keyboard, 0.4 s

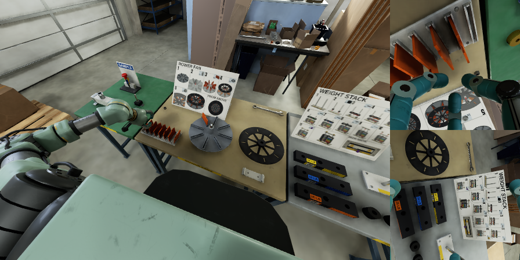R 548 232 136, -4 74 67, 85 -33 42, 142, tips 0 -82 147, 71 41 147, -71 41 147. L -268 561 504, 17 83 54, -96 0 30, 21, tips 0 18 146, 16 -9 146, -16 -10 146. Base. Head 19 52. Camera 677, 0 79 61, 100 0 0

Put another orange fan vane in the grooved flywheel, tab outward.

L> a23 f17 s1 e4 x1
